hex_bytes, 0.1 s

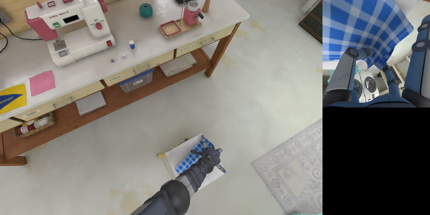R 312 897 57, 46 85 26, 75 -53 39, 25, tips 0 -21 147, 112 0 132, 0 20 146, -111 0 132. Base. Camera 1618, 0 93 36, 100 0 0

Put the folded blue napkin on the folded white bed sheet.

80281D7FC800800800D6A80080080080E8007F180380F8027F48007F3800800800
